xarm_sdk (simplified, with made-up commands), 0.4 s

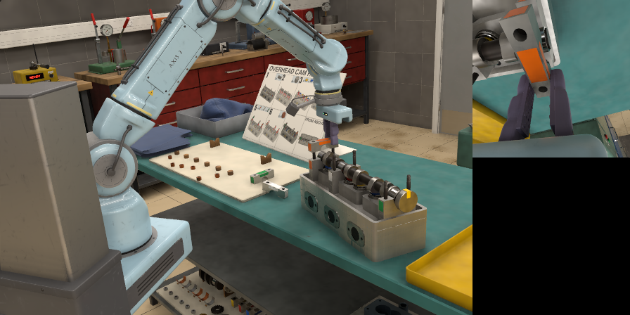R 486 -362 170, 0 -1 -100, 74 67 -1, 18. Base. Camera -688 -627 535, 87 39 -32, 38 -92 -9
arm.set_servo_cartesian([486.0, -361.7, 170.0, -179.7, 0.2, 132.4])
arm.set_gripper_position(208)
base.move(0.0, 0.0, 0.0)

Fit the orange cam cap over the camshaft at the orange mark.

arm.set_servo_cartesian([485.1, -361.2, 160.7, -179.7, 0.2, 132.4])
arm.set_gripper_position(0)
base.move(-0.1, -0.1, 0.0)
